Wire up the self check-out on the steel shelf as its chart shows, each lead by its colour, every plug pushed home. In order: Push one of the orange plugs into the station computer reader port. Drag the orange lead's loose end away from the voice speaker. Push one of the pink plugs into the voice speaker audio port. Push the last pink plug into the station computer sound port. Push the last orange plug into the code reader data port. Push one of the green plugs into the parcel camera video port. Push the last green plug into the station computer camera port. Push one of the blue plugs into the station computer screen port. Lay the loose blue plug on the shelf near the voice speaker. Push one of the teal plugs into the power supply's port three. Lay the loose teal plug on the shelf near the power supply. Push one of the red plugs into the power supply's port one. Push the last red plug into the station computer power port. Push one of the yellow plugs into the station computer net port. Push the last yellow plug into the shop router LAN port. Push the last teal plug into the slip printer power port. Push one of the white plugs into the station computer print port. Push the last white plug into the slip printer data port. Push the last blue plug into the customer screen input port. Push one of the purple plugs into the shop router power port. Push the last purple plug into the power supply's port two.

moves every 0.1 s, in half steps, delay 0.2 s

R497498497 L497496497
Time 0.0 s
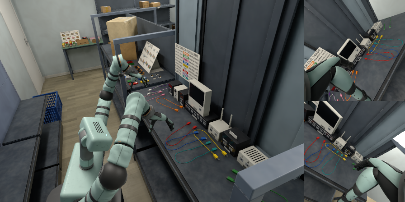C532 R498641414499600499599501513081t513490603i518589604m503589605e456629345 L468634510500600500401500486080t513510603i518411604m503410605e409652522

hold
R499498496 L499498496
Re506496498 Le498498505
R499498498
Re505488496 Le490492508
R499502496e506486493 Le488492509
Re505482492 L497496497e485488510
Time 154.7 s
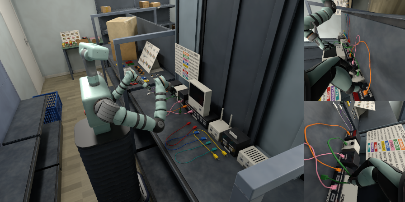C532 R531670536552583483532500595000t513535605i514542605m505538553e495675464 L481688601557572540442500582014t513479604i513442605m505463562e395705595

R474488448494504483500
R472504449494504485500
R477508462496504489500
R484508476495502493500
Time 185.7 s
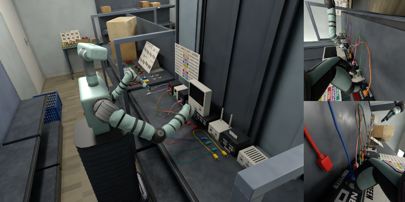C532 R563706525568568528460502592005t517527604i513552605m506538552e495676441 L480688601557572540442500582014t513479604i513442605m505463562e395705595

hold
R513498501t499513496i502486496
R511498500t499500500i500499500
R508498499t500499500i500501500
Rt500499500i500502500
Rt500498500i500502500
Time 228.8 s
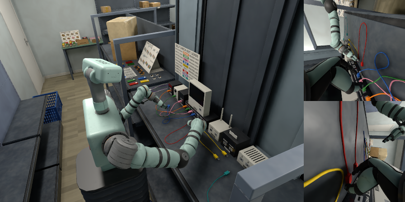C532 R560715499551570549431500572017t513519604i513560605m505537562e519678400 L509688528557572540443500582014t513479604i513442605m505463562e423705522

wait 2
Rt500504500i500496500
hold
Ri500496500
Rt500503500i500495500
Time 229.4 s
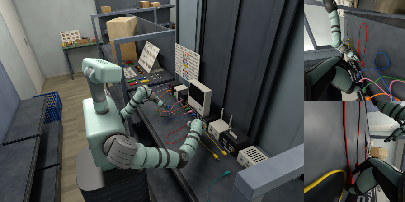C532 R560715499551570549431500572015t513520604i513559605m505537562e518678400 L509688528557572540443500582014t513479604i513442605m505463562e423705522

Rt500503500
Rt500503500i500495500
Rt500503500i500495500
Rt500503500i500495500
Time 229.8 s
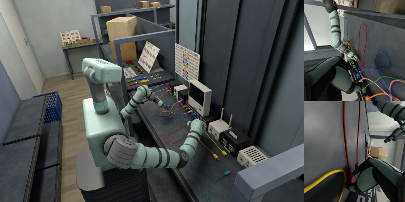C532 R560715499551570549431500572009t513524604i513554605m505537562e518678400 L509688528557572540443500582014t513479604i513442605m505463562e423705522

Rt500503500
Ri501495498
Rt501509497i502490496m500500498
Rt501513496i502486495m500500497
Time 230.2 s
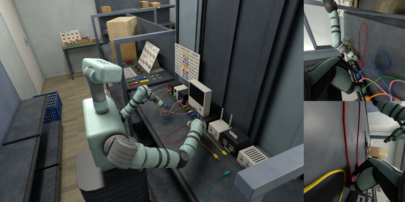C532 R560715499551570549431500572006t513525605i513551606m505537562e518678400 L509688528557572540443500582014t513479604i513442605m505463562e423705522

Rt501509497i501493497
Rt501506498i501495498m500500497
hold
R499496496m500500497
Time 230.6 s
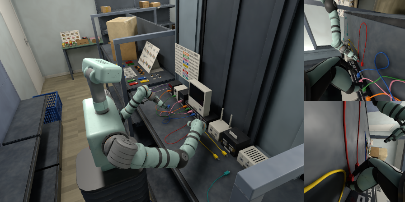C532 R560715499551570549431500572005t513526604i513550605m505537559e518678400 L509688528557572540443500582014t513479604i513442605m505463562e423705522

hold
hold
R499488492m500500498
R501480485
R506468470501504497500
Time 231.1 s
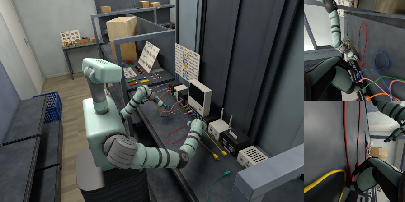C532 R560715499551570549431500572005t513526604i513550605m505537556e519678399 L509688528557572540443500582014t513479604i513442605m505463562e423705522

R510458453502508499500m500500498
R515458432500510500500t501507498i501493498
R520462417500510500500t501509498i501492498
R524468412500512500500t501510497i501490497
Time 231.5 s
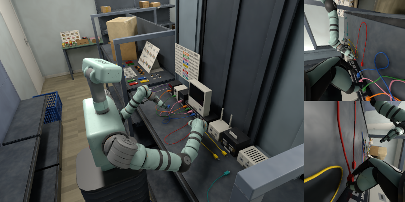C532 R562708491554570547434500575005t513526604i513550605m505537554e522678388 L509688528557572540443500582014t513479604i513442605m505463562e423705522

R525474409500512500500t501512496i501489496
R525478409500510500500t501513496i502487495
R527482408501508502500t501514495i502485494m500501499
R529486408501508502500
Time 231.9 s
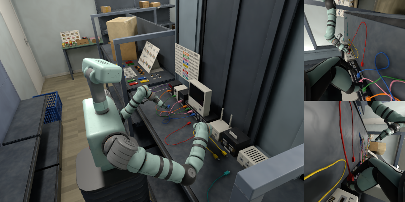C532 R567702472558569542441500581004t513527604i513550605m505537553e523677371 L509688528557572540443500582014t513479604i513442605m505463562e423705522

R529488408500510500500
R531492407500510500500
R533492406500508500500
R535492407498508501500
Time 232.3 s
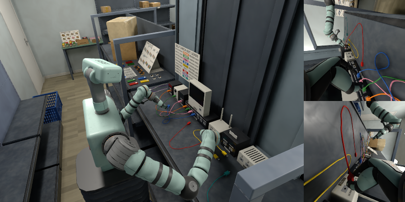C532 R574699452561570538447500585004t513527604i513550605m505538552e521675356 L509688528557572540443500582014t513479604i513442605m505463562e423705522

R536494409498510501500t501512496i502487495
R537494411500512500500t501511497i502489496
R537496413500512500500t500506499i501494498
R540498420500514500500t500505499
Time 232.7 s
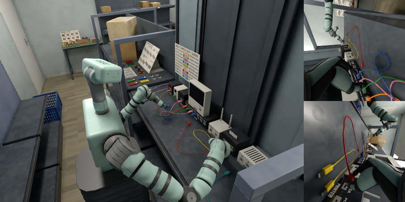C532 R582698431563570534453500588005t513527604i513550605m505538552e518673344 L509688528557572540443500582014t513479604i513442605m505463562e424705522

R538500432499514498500m500500501
R529502453499512498500
R520502473500508500500
R508500488
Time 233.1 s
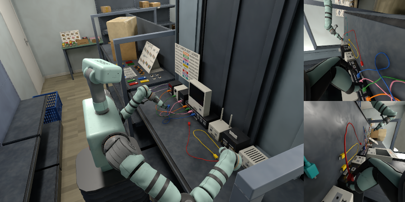C532 R591699415566570528462500592006t513526604i513550605m505538553e516671339 L509688528557572540443500582014t513479604i513442605m505463562e424705522

hold
R498496501497502499500
hold
hold
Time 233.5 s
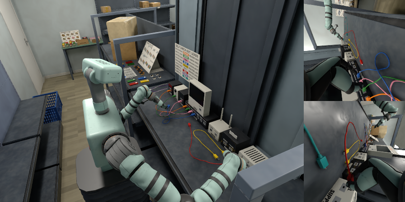C532 R593699412567570526464500593006t513526604i513550605m505538553e516671339 L509688528557572540443500582014t513479604i513442605m505463562e424705522

hold
hold
hold
R497496503
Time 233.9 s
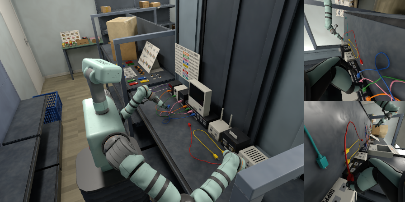C532 R593699412567570525465501594006t513526604i513550605m505538553e516671339 L509688528557572540443500582014t513479604i513442605m505463562e424705522

hold
hold
hold
R504510505500498504500
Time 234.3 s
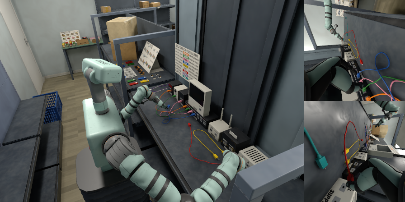C532 R593699413567570525465501594006t513526604i513550605m505538553e516671339 L509688528557572540443500582014t513479604i513442605m505463562e424705522

R510524509498496511500
R517530511497496514500
R520526514496496512500
R517516511t501507498
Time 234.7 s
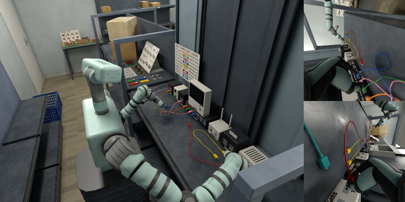C532 R596704414561575526462499593006t513526604i513550605m505538553e519672345 L509688528557572540443500582014t513479604i513442605m505463562e424705522

R511504506t501509497i501492498
R505498502500500500500t501507498i501494499
Rt500506498
Ri501493498
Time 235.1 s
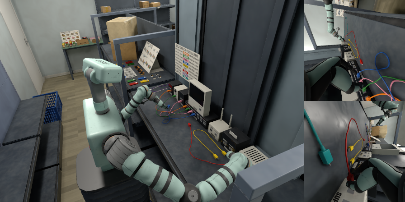C532 R599707416559577526461499592005t513527604i513551606m505538553e521671350 L509688528557572540443500582014t513479604i513442605m505463562e423705522

hold
hold
R500496500
R504496499
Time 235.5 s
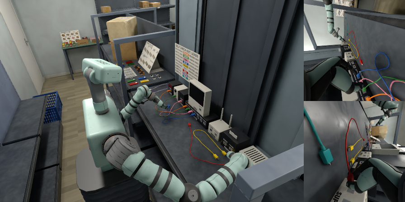C532 R599707416559577526461499592005t513526604i513551605m505538553e521671350 L509688528557572540443500582014t513479604i513442605m505463562e424705522

R506496500
R508496503
R508496505
R508496503
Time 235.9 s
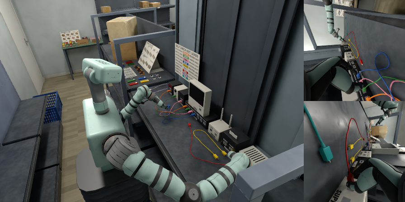C532 R601707416558577526461499592005t513526604i513551605m505538553e522671352 L509688528557572540443500582014t513479604i513442605m505463562e424705522

hold
Rt499508498i501491497
Rt499509497i502490496
Rt499511497i502488496
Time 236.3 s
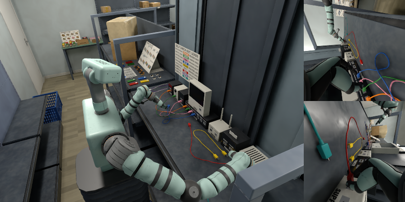C532 R601706417559577526461499592005t514527604i513551605m505538553e523671353 L509688528557572540443500582014t513479604i513442605m505463562e424705522

R502498499t499513496i502487495m500500499
R503498501t500517494i503483493
R507496502t501523491i505477489
R513496501500498500500t501523490i505476488
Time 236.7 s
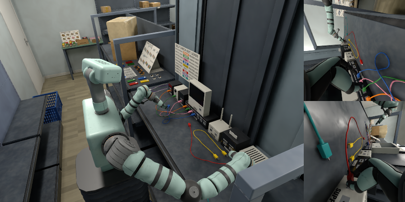C532 R602706417559577526461499592004t514527603i514550605m505538553e523671353 L509688528557572540443500582014t513479604i513442605m505463562e424705522

R519498504
R521500505499498498500t500523490
R516500502
hold
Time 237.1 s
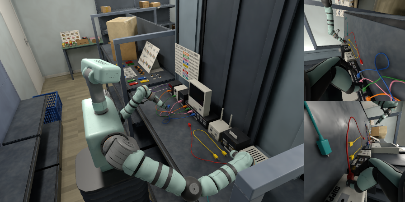C532 R604706417558577527459499591003t516528603i513550605m505538552e525669357 L509688528557572540443500582014t513479604i513442605m505463562e424705522

hold
R507498502t498512496i502487495
R504498499t500499500i500499500
Ri500501500
R502498499t500498500i500501500
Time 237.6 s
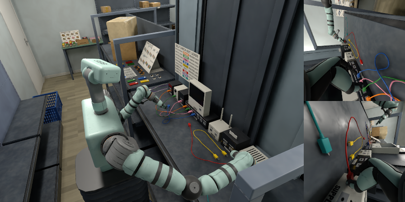C532 R604706417558577527459499591004t516528603i513551605m505538552e525669356 L509688528557572540443500582014t513479604i513442605m505463562e424705522

Rt500498500i500501500
Rt500497500i500502500
R495496498500500500500t500496500i500504500
Rt500497500
